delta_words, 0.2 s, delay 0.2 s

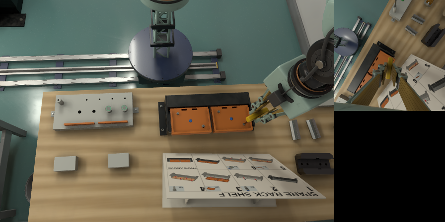R 338 670 225, 0 100 0, 46 0 -89, 17. Base. Camera 871, 6 94 32, 100 -6 0

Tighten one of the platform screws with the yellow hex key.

R right 0 ccw 39 close 17 B500500500
